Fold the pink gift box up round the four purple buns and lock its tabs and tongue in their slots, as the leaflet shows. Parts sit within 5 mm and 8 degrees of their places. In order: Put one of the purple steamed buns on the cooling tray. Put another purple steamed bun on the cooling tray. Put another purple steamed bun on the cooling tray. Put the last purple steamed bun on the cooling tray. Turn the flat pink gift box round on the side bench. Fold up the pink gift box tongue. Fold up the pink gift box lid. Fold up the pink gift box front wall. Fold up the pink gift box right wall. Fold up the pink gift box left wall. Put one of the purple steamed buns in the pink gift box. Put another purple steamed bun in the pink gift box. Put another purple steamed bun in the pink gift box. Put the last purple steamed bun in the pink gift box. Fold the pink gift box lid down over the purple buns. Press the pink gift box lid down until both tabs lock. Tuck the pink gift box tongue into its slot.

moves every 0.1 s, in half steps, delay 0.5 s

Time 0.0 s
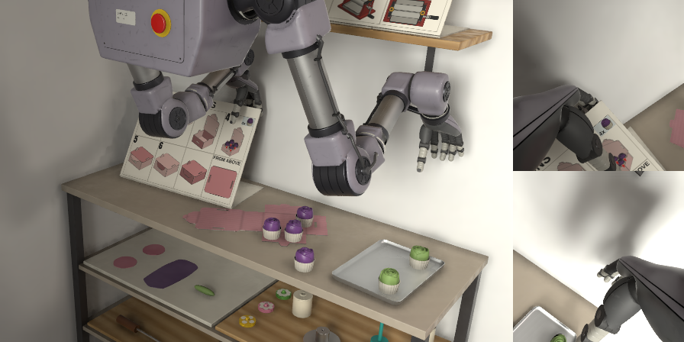C521 R605625600500600500558500581096t515488623i526605624m505606625r484606622l460602603e542604523 L493628688500600500442500419096t515512623i526395624m505394625r484394622l460398603e446605600

hold
Lt507496501i500497499m500499500
Lt537474501i501491496m500491499r500496499
Lt557443487i503475486m500478495r499486495l499495497
Lt549419467i504468477m500462483r497472485l498490493
Lt509413453i503471476m500465479r497470480l496483486
Lt485440465i502485486l496484484
Li500497496r499491492l498493493
Lt487491497i500501501m500496497
Lt496503507i499509508m500519511r501512510l500499499
Lt491511513i498516513m500576512r506560521l506525514
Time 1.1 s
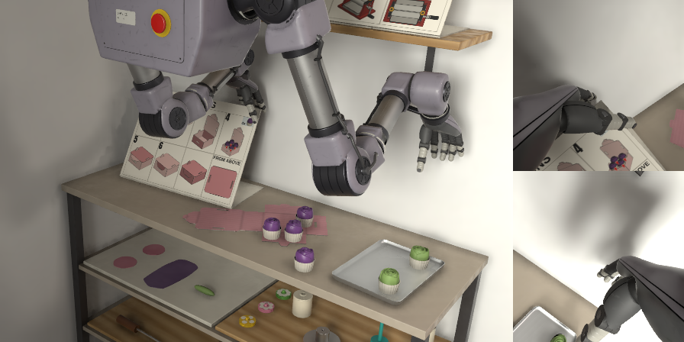C521 R605625600500600500558500581096t515488623i526605624m505606625r484606622l460602603e542604523 L493628688500600500442500419064t580443602i529367608m505361615r482372612l459391598e446605600

Lt484517515i497525518m500603475r509598492l514567508
Lt476518511i498521513m500578445r507585449l516580472
Lm500531449r502541440l510551450
Lt491506502i499506503m500503475
Lt497503502m500500492
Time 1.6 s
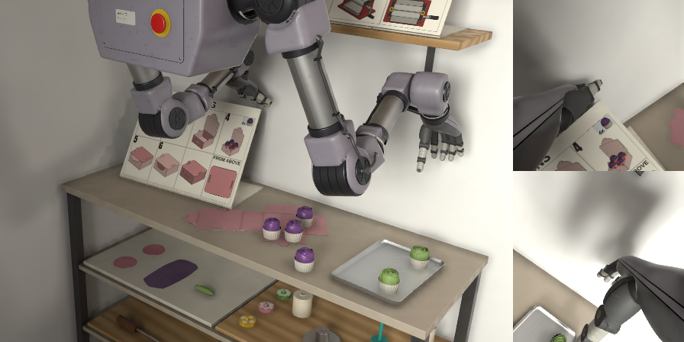C521 R605625600500600500558500581096t515488623i526605624m505606625r484606622l460602603e542604523 L493628688500600500442500419021t559401581i529364605m505366617r481366608l457381590e446605600

Lt499501501m500499495r500499497l500500496
Rm500498500 Lt499501500l500500499
Rm500481499r501490501l500498501
Rm500456485r504458494l505476507
Rm500445462r505437467l511447495
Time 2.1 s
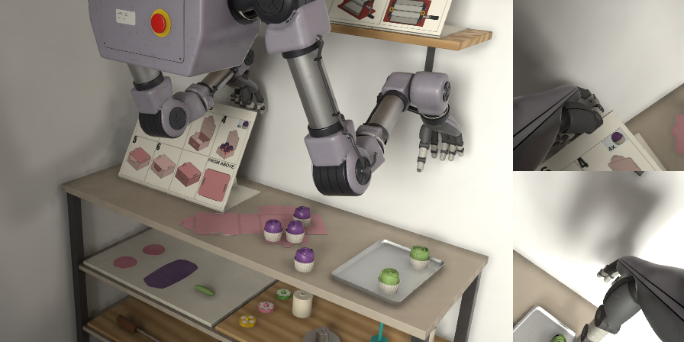C521 R605625600500600500558500581096t515488623i526605624m505606625r484606622l460602603e542604523 L493628688500600500442500419000t534421594i527388621m505461568r489463561l473464558e446605600

Ri500499500m500460457r503450447l512440467
Rm500484470r501479458l507463454
Rm500496488r500497480l501491467
Ri500501500m500499494r500499494l499502485
Ri500499501m500500495r500500495l500501494
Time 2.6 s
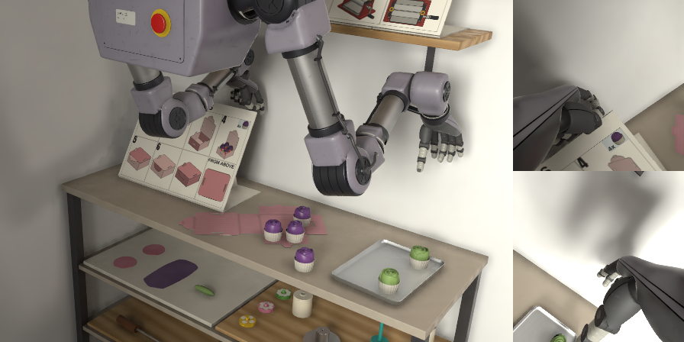C521 R605625600500600500558500581091t515488623i526605624m505583622r485589622l462595607e542604523 L493628688500600500442500419000t533422595i526390622m505460564r489462558l473464555e446605600

R482516484500492500500t500503501i499492501 L493484502508500493500
R455544457500482500500t500507501i499488501r500501498 L484458508521500486500
R436564436500476500500t500510501i499488500 L464452497526500483500
R431566435500474500500t500511501i499490500 L449460480525500481500
R436564439500474500500t500510500i500496500 L435476459518500486500
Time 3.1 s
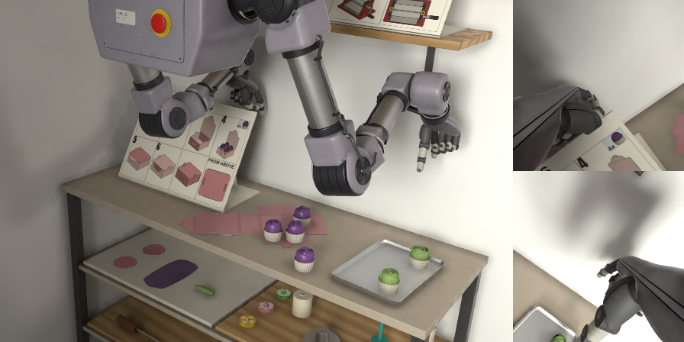C521 R605625600500600500558500581071t515488623i526605624m505543578r489539570l473538563e542604523 L493628688500600500442500419000t533422595i526390622m505460564r489462558l473464555e446605600

R436566436502472501500t500505500i500497500 L424488438511500493500
R437566432500472503500t500504500 L420498424505500497500
R438562433499474502500i500497500 L421504422502500497500
R438564436500474500500t500508500i499491500m500500498r500500498l500500498 L441502443
R435568434502474501500t500501500i500501500m500499500r500501500l500500499 L473502473
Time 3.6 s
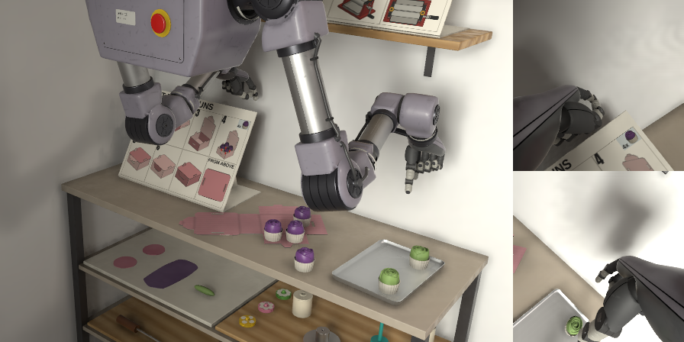C521 R594636589501600500545499589053t515498625i524590626m505544574r489540566l473537560e534605505 L487619687512598516443520420000t533422595i526390622m505460564r489462558l473464555e437608593

R438564436502474501500i500503500m500500501r500500501
R437562438500472500500r500500501l500500501 L503500502
R450546453500480500500
R477520477
R500502497500498500500
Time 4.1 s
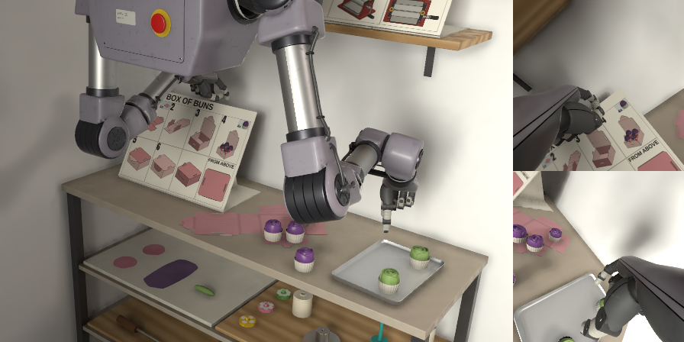C521 R574656570500600500518500598039t515508625i524582626m505544573r489540565l473537559e523598479 L466617669516596522444528422000t533422595i526390622m505460563r489462558l473464555e414609573

R502500501
hold
B498505505
B493517519
B486531535
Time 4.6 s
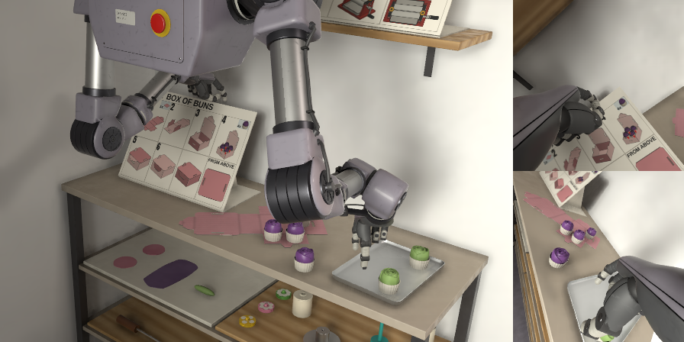C521 R563667558501600501502499600044t515506625i524586626m505544575r489540566l473537560e518594472 L467617669516596522444527422000t533422595i526390622m505460563r489462558l473464555e414609573

B481541546
B480543548
B483536540
B490523525
hold
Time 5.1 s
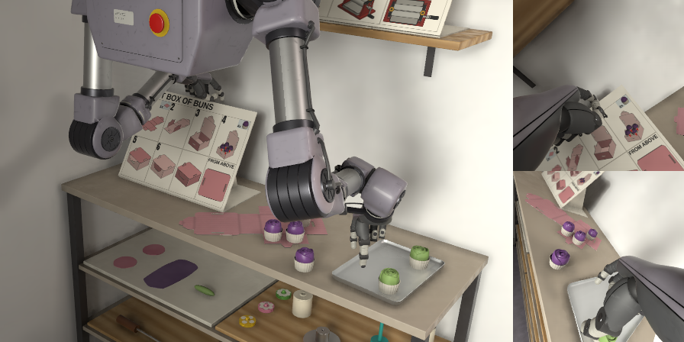C521 R561667561501600501499499600044t515506625i524586626m505544575r489540566l473537560e517594474 L462617670516596522446527420000t533422595i526390622m505460563r489462558l473464555e411609573

hold
hold
hold
hold
hold
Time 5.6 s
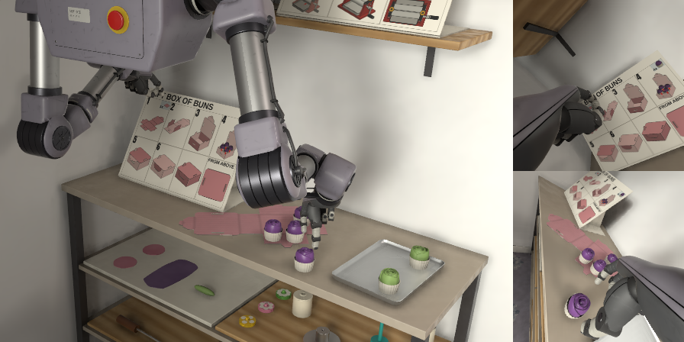C521 R534667580500600501484500599044t515506625i524586626m505544575r489540566l473537560e506594487 L420617672512596525459527413000t533422595i526390622m505460563r489462558l473464555e385609568

R497536500
R493570499
R490574503
R493558502
R497530500500498500500
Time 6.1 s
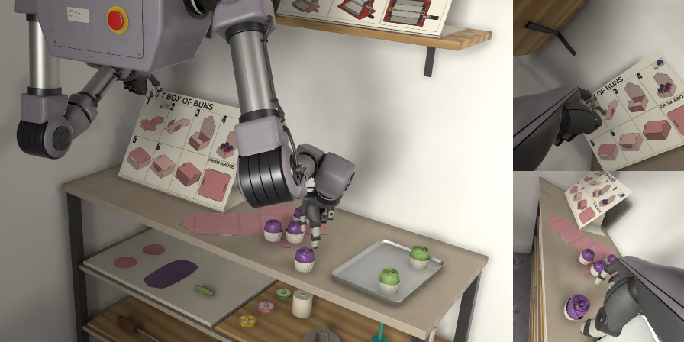C521 R536667579501600501484499599044t515506625i524586626m505544575r489540566l473537560e506594487 L422617672512596525458527413000t533422595i526390622m505460563r489462558l473464555e387609568

R500510500
hold
Ri500498500
Rt500504500i500495500
Rt500507500i499492500
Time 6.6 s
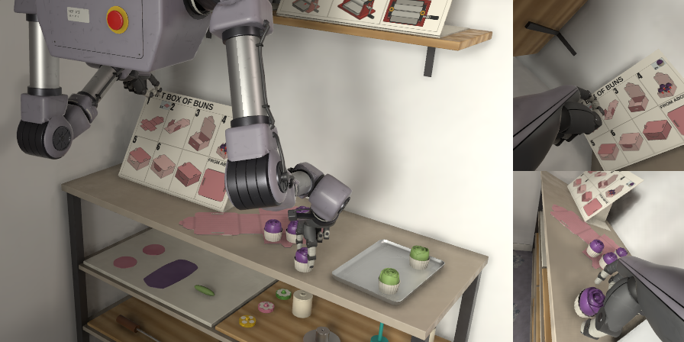C521 R534682580500600501484499599044t515506625i524586626m505544575r489540566l473537560e501600494 L422617673512596525458527413000t533422595i526390622m505460563r489462558l473464555e387609568

Rt500510500i499490500
Rt500509500i499489500
Rt500508500i500495500
Rt500496500i500499500
Rt501500499i500496499m500500498r500500499l500500499
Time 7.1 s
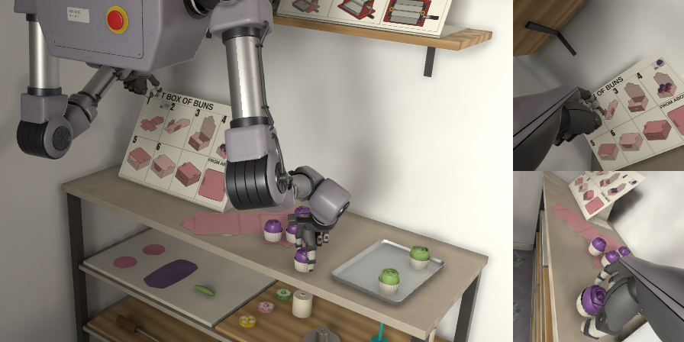C521 R534682580500600501484499599040t515508625i524583626m505544575r489540566l473537560e501600494 L422617672512596525458527413000t533422595i526390622m505460563r489462558l473464555e387609568

Rm500500497r500500497l500500498
Rt500504499i499494499m500500497l500500497
Rm500500497r500500497
Rt500505500m500500497r500501498l500501498
Rr500501498
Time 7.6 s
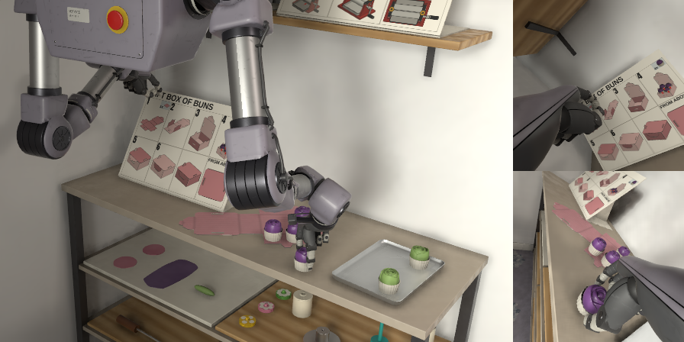C521 R534682580500600501484499599031t515514625i523575626m505544574r489540566l473537560e501600494 L422617672512596525458527413000t533422595i526390622m505460563r489462558l473464555e387609568

Rl500501499
hold
hold
R501500498
hold
hold
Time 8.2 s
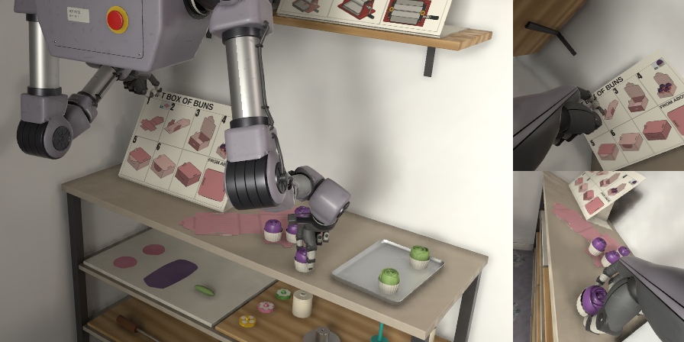C521 R534682580500600501484499599029t515514624i523573625m505544569r488541561l473539555e501600494 L422617672512596525458527413000t533422595i526390622m505460563r489462558l473464555e387609568

hold
R517464498
R539434495
R573446491
R596478489
R606490489
R606492485
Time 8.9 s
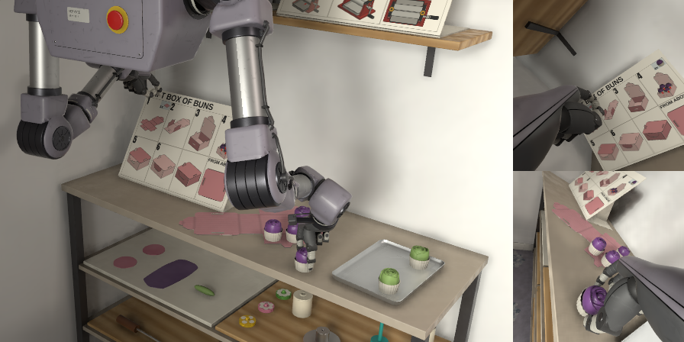C521 R534682579500600501484499599029t515514624i523573625m505544569r488541561l473539555e501600494 L422617673512596525458527413000t533422595i526390622m505460563r489462558l473464555e387609568

R606492485
R605494486
R608494489
R611496488
R602510487
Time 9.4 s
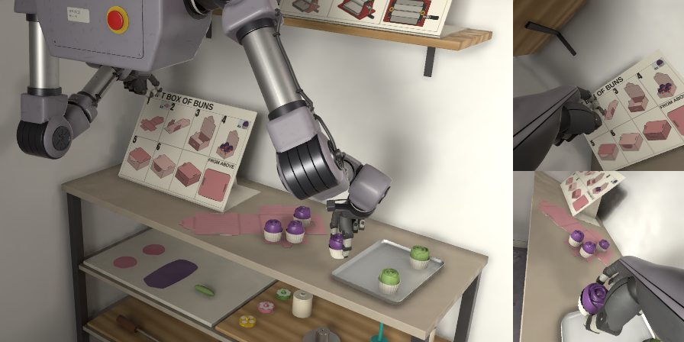C521 R560672576500600501483499599028t515515624i523572625m505544569r488541561l473539555e528588490 L422617672512596525458527413000t533422595i526390622m505460563r489462558l473464555e386609568

R584530487
R546550493
R515558497
R500538497t500501500i500499500
R497514498t500499500i500501500
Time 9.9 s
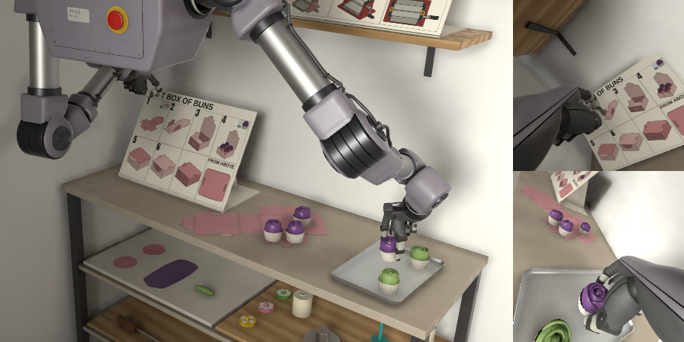C521 R586671573500600501483499599028t515515624i523572625m505544569r488541561l473539555e542583498 L422617672512596525458527413000t533422595i526390622m505460563r489462558l473464555e387609568

R501502498
Rt500499500i500501500
Rt500499500i500501500
Rt500497500i500503500
Rt500494500i501508500m500500502r500500502l500500501
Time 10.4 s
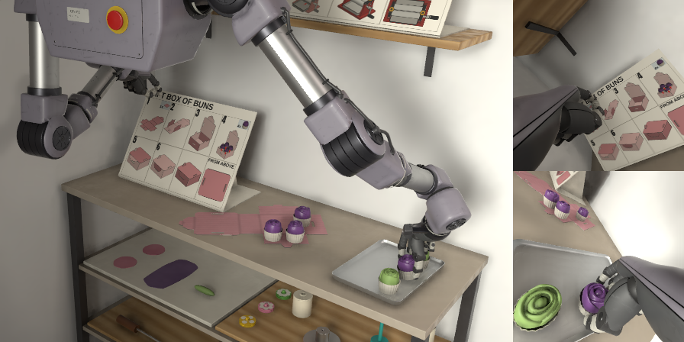C521 R595681571500600501483499599029t515514624i523572626m505544569r488541561l473539555e544588514 L422617672512596525458527413000t533422595i526390622m505460563r489462558l473464555e387609568

Ri501508500m500500503r500499503l500499503
Rt500498500m500500504r500499504
Rt500501500m500500503l500499502
Rt500502500r500500502l500500501
Rm500500501l500500501
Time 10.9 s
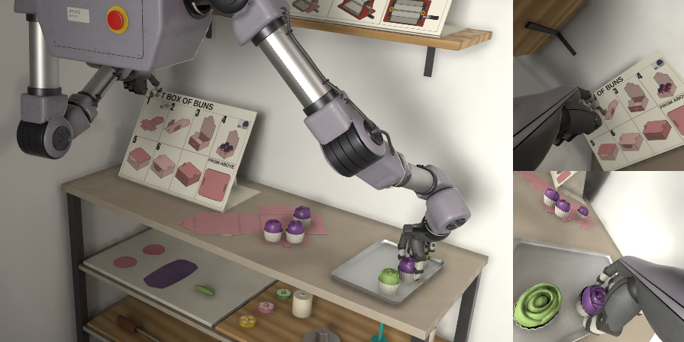C521 R595681571500600501484499599035t515510624i523577626m505544569r489541561l473539556e544588514 L422617672512596525458527413000t533422595i526390622m505460563r489462558l473464555e387609568

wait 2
R495460506t500497500i500504500
R485428516t500496500
R464446535
R442480561
R431494578i500501500
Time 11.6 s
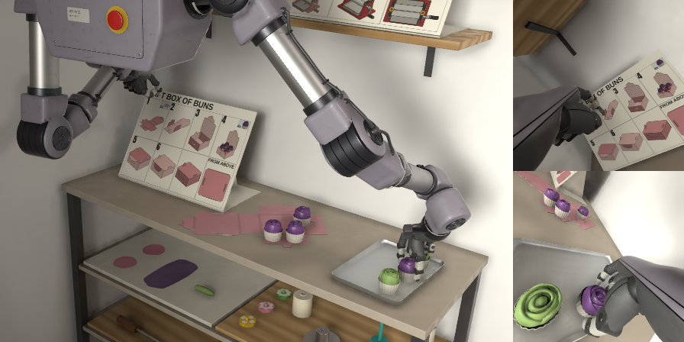C521 R595681571500600501484499599038t515510624i524582625m505544574r489540566l473538559e544588514 L422617672512596525458527413000t533422595i526390622m505460563r489462558l473464555e387609568

R433494575
R436494574
R436494577
R432494579
R433496575
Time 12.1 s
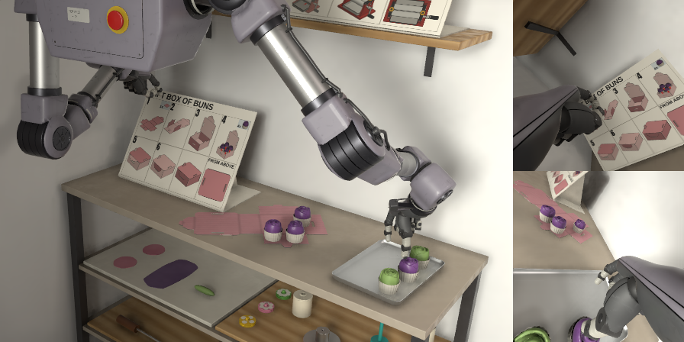C521 R584671584500600501484499599044t515506624i524586626m505544574r489540566l473538559e540589507 L422617673512596525458527413000t533422595i526390622m505460563r489462558l473464555e387609568

R435496573
R436492577
R436494577
R433496575
R433494575
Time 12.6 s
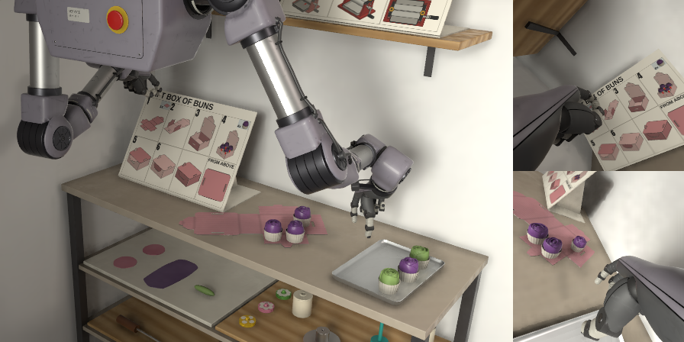C521 R566669604500600501484499599044t515506624i524587626m505544574r489540566l473538559e525601518 L422617672512596525458527413000t533422595i526390622m505460563r489462558l473464555e387609568

R436492574
R436494574
R438496568
R461498543
R486498514
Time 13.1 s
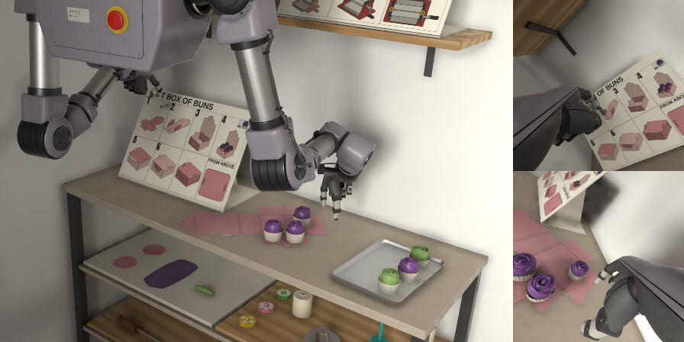C521 R548668625500600501484499599044t515506624i524587626m505544574r489540566l473538559e509608536 L422617672512596525458527413000t533422595i526390622m505460563r489462558l473464555e387609568

hold
hold
hold
hold
R501536498
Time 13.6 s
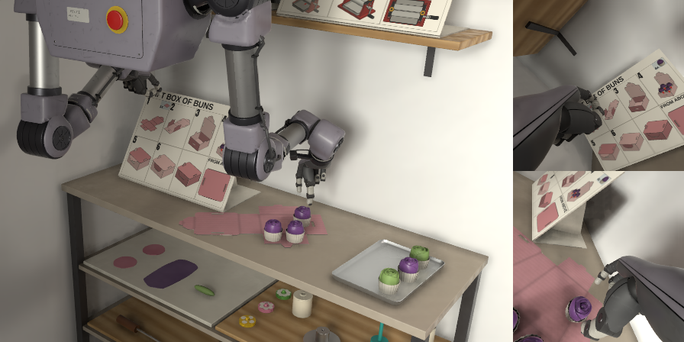C521 R536667639500600501484500599044t515506624i524587626m505544574r489540566l473538559e497608550 L422617673512596525458527413000t533422595i526390622m505460563r489462558l473464555e387609568

R501570498
R501574498
R501558498
R501532498500502500500
R500508500
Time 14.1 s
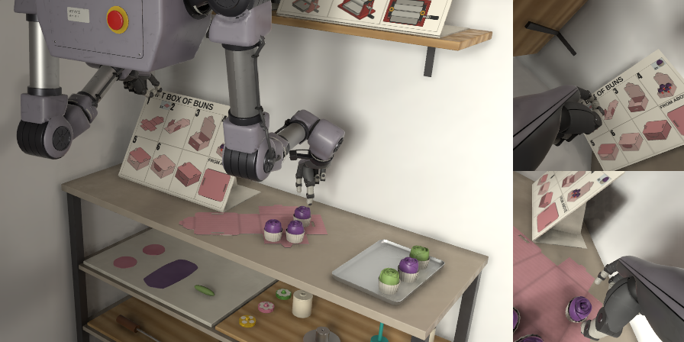C521 R536667639500600501484499599044t515506624i524587626m505544574r489540566l473538559e497608549 L422617672512596525458527413000t533422595i526390622m505460563r489462558l473464555e387609568

R500500500
Rt501501500i500498500
Rt500504500i499494500
Rt500508500i499491500
Rt500510500i499490500
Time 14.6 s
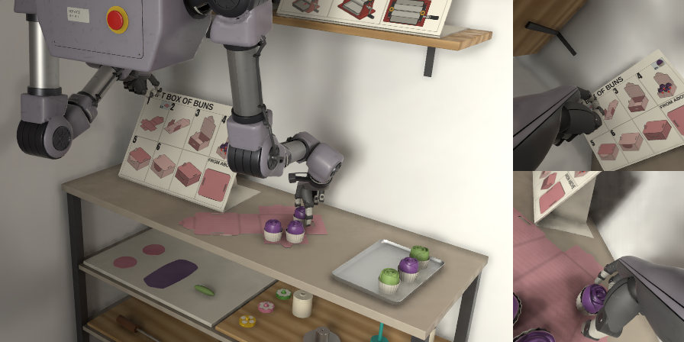C521 R537682638500600501484499599044t515506624i524587626m505544574r489540566l473538559e499608552 L422617672512596525458527413000t533422595i526390622m505460563r489462558l473464555e387609568

Rt500510500i499490500
Rt500509500i499495500
Rt500497500i500499500
Rt501499500i500496499m500500498r500500498l500500499
Rm500500497r500500497l500500498
Rt501505499i500495499m500500497r500500497l500500497
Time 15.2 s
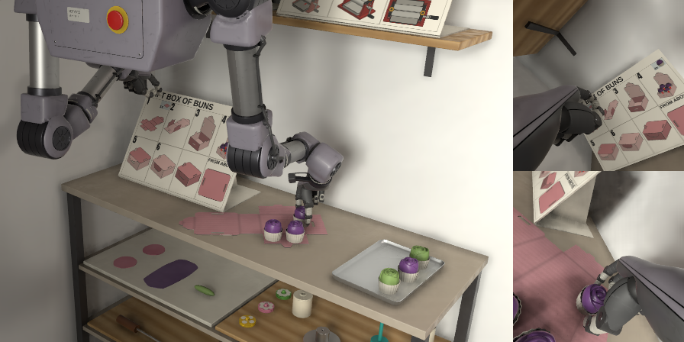C521 R536682638500600501484499599029t515515624i523575626m505544574r489540566l473538559e499608552 L422617672512596525458527413000t533422595i526390622m505460563r489462558l473464555e387609568

Rm500500497r500500497
Rr500501498l500501498
Rt500504500m500500498
R501494498
R510466490r500500499
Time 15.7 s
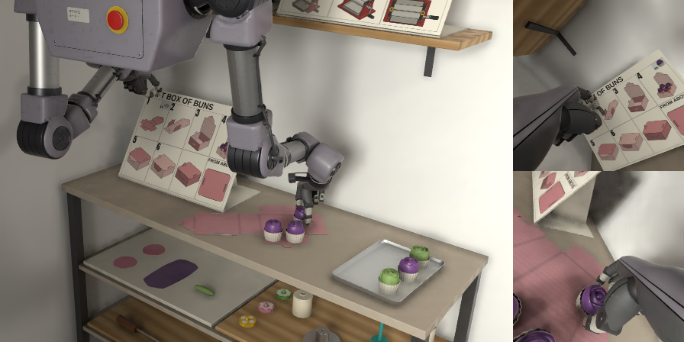C521 R536682638500600501484500599030t515514624i523574625m505544571r489540563l473538557e499608552 L422617672512596525458527413000t533422595i526390622m505460563r489462558l473464555e387609568

R525440479
R549452460
R567478444
R578492437
R580496438
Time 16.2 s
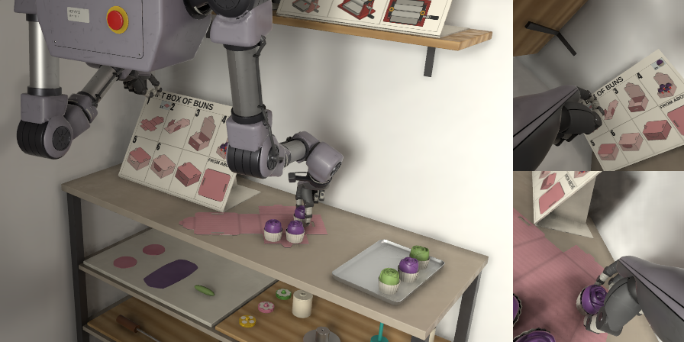C521 R537679638500600501484499599029t515514624i523574625m505544568r488541561l473539555e499608551 L422617673512596525458527413000t533422595i526390622m505460563r489462558l473464555e387609568

R580494438
R581492436
R580492438
R581494439
R581494439
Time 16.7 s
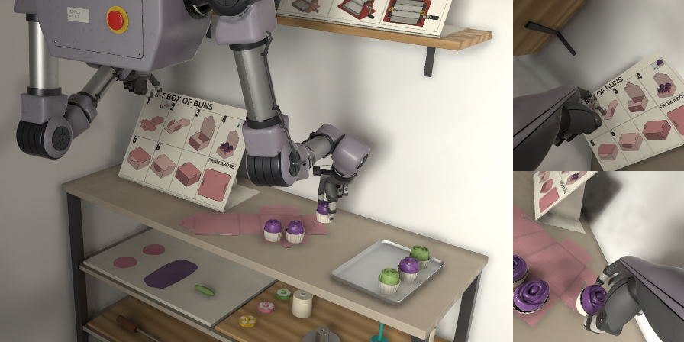C521 R555672623500600501484500599029t515514624i523574625m505544568r488541560l473539555e514607537 L422617672512596524458527413000t533422595i526390622m505460563r489462558l473464555e386609568

R577498441
R568518447
R553538458
R529552477
R509554492i500497500
